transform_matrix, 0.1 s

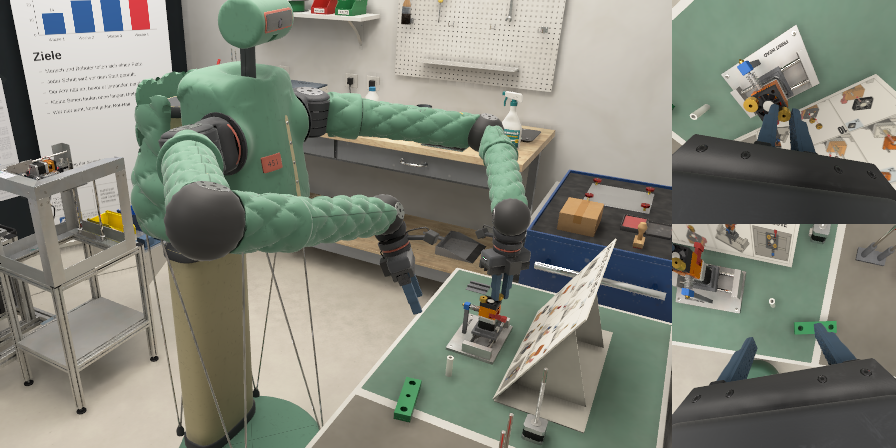R 617 -140 201, 42 4 -91, 38 -92 14, 81. L 744 95 135, 0 0 -100, 66 75 0, 17. Base. Camera 1040 -1224 900, -46 79 -41, 86 51 1
right matrix: 0.827 0.376 0.419 0.617 0.399 -0.916 0.037 -0.140 0.397 0.137 -0.907 0.201; gripper: 0.081
left matrix: -0.751 0.660 -0.003 0.744 0.660 0.751 0.001 0.095 0.003 -0.001 -1.000 0.135; gripper: 0.017
base: 0.000 0.000 0.000

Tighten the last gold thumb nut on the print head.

right matrix: 0.827 0.376 0.418 0.617 0.399 -0.916 0.037 -0.140 0.397 0.137 -0.908 0.201
left matrix: -0.619 0.786 -0.003 0.744 0.786 0.619 0.004 0.095 0.005 0.000 -1.000 0.136; gripper: 0.027
